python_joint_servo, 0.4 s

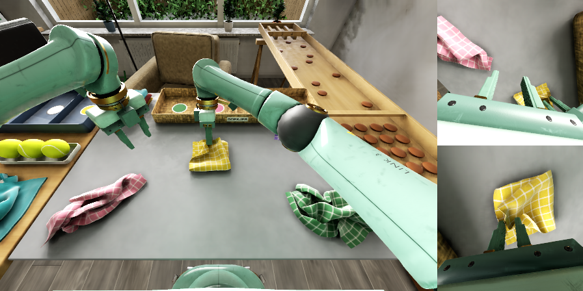R joints 95 -9 -76 41 132 -130 8, 565 33 801, -32 0 -95, -95 0 32, 20. L joints 99 51 -72 115 137 -129 -16, 490 227 893, 0 0 -100, 80 -59 0, 46. Torso joints 180. Base. Head 0 52. Camera 217 0 1204, 62 0 -78, 0 -100 0
right.servo_j([1.649, -0.157, -1.323, 0.722, 2.297, -2.274, 0.137])
right.gripper.move(0.020)
left.servo_j([1.724, 0.885, -1.257, 2.007, 2.399, -2.257, -0.284])
left.gripper.move(0.046)
torso.move(0.180)
base.move(0.000, 0.000, 0.000)
head.move(-0.002, 0.901)

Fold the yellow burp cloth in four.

right.servo_j([1.667, -0.128, -1.325, 0.832, 2.103, -2.139, 0.109])
right.gripper.move(0.023)
left.servo_j([1.725, 0.884, -1.258, 2.007, 2.399, -2.257, -0.283])
head.move(-0.003, 0.900)
